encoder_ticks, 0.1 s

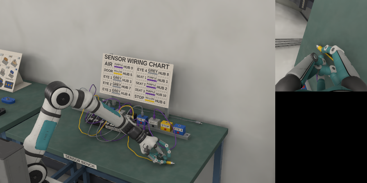R joints 27 22 112 -76 34 -35, 545 -402 25, 20 -72 -67, 42 68 -60, 25, tips 0 23 109, 14 -4 146, -16 -18 82, -9 12 146, -23 -7 146. Torso joints 514. Base. Camera -739 -1058 1034, 78 48 -40, 52 -85 -3
2357,2296,3320,1180,2436,1654,25,0,23,109,14,-4,146,-16,-18,82,-9,12,146,-23,-7,146,514,0,0,2048

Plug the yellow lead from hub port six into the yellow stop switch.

2359,2311,3322,1153,2430,1683,27,0,28,100,14,-4,146,-13,-17,93,-9,12,146,-23,-7,146,514,0,0,2048
